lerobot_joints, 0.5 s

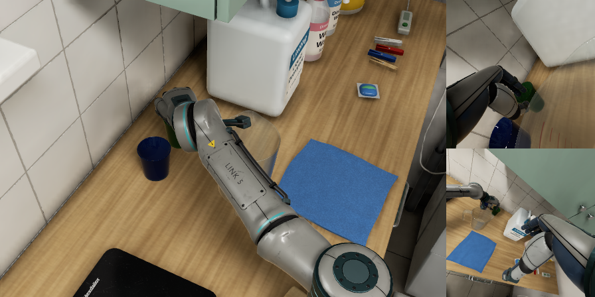R joints 170 34 50 86 -23 -95 60, 479 -137 431, 0 0 -100, 99 12 0, 93, tips 15 -10 122, 21 103 119, 4 105 123, -13 105 119, -28 101 98. L joints 89 11 91 29 -65 -43 -7, 822 77 82, 27 -15 -95, -85 44 -31, 19, tips 15 -31 122, 23 -65 123, 7 -64 123, -9 -31 78, -18 -32 70. Torso joints 781. Camera 285 568 812, 44 -50 -74, -73 -68 3
{"right_j1.pos": 169.6, "right_j2.pos": 33.9, "right_j3.pos": 50.5, "right_j4.pos": 86.3, "right_j5.pos": -22.5, "right_j6.pos": -95.3, "right_j7.pos": 60.3, "right_grip.pos": 100, "right_thumb_x.pos": 14.8, "right_thumb_y.pos": -9.7, "right_thumb_z.pos": 122.0, "right_index_x.pos": 21.3, "right_index_y.pos": 103.4, "right_index_z.pos": 119.1, "right_middle_x.pos": 3.9, "right_middle_y.pos": 104.9, "right_middle_z.pos": 122.9, "right_ring_x.pos": -12.6, "right_ring_y.pos": 105.4, "right_ring_z.pos": 119.5, "right_little_x.pos": -28.4, "right_little_y.pos": 101.5, "right_little_z.pos": 98.4, "left_j1.pos": 89.4, "left_j2.pos": 11.4, "left_j3.pos": 91.4, "left_j4.pos": 28.5, "left_j5.pos": -65.3, "left_j6.pos": -42.6, "left_j7.pos": -6.5, "left_grip.pos": 20, "left_thumb_x.pos": 15.4, "left_thumb_y.pos": -30.6, "left_thumb_z.pos": 122.0, "left_index_x.pos": 23.4, "left_index_y.pos": -64.8, "left_index_z.pos": 123.0, "left_middle_x.pos": 6.6, "left_middle_y.pos": -64.4, "left_middle_z.pos": 122.9, "left_ring_x.pos": -8.6, "left_ring_y.pos": -31.3, "left_ring_z.pos": 78.3, "left_little_x.pos": -18.4, "left_little_y.pos": -32.4, "left_little_z.pos": 70.3, "t1.pos": 780.6}

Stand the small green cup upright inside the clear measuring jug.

{"right_j1.pos": 169.6, "right_j2.pos": 33.9, "right_j3.pos": 50.5, "right_j4.pos": 86.3, "right_j5.pos": -22.5, "right_j6.pos": -95.3, "right_j7.pos": 60.3, "right_grip.pos": 100, "right_thumb_x.pos": 14.8, "right_thumb_y.pos": -9.7, "right_thumb_z.pos": 122.0, "right_index_x.pos": 21.3, "right_index_y.pos": 103.4, "right_index_z.pos": 119.1, "right_middle_x.pos": 3.9, "right_middle_y.pos": 104.9, "right_middle_z.pos": 122.9, "right_ring_x.pos": -12.6, "right_ring_y.pos": 105.3, "right_ring_z.pos": 119.5, "right_little_x.pos": -28.4, "right_little_y.pos": 101.5, "right_little_z.pos": 98.4, "left_j1.pos": 88.2, "left_j2.pos": 10.3, "left_j3.pos": 91.4, "left_j4.pos": 26.8, "left_j5.pos": -64.8, "left_j6.pos": -41.4, "left_j7.pos": -8.5, "left_grip.pos": 10, "left_thumb_x.pos": 15.5, "left_thumb_y.pos": -37.2, "left_thumb_z.pos": 120.6, "left_index_x.pos": 23.4, "left_index_y.pos": -59.4, "left_index_z.pos": 121.6, "left_middle_x.pos": 6.6, "left_middle_y.pos": -59.7, "left_middle_z.pos": 121.7, "left_ring_x.pos": -8.6, "left_ring_y.pos": -31.2, "left_ring_z.pos": 77.8, "left_little_x.pos": -17.8, "left_little_y.pos": -32.3, "left_little_z.pos": 70.1, "t1.pos": 780.6}
